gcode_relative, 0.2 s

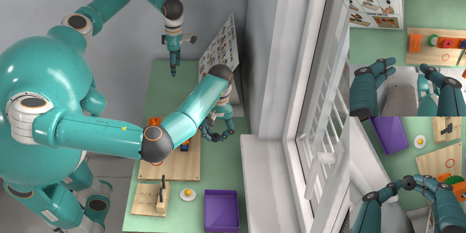R 549 -44 206, -1 1 -100, -96 28 1, 21, tips 0 -19 144, 12 20 146, -12 20 146. L 397 269 261, 0 0 -100, 0 -100 0, 50, tips 0 34 145, 12 -33 146, -12 -33 146. Base. Camera 494 -1020 1114, -6 76 -65, 100 6 -3

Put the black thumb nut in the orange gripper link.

T1 G91 G1 X-33.6 Y21.6 Z18.3 A0.3 B0.4 C18.1 S6.4
T1 M100 (thumb) 0.0 -1.0 1.0
T2 G91 G1 X0.0 Y0.0 Z0.0 A0.0 B0.0 C0.0 S50.4
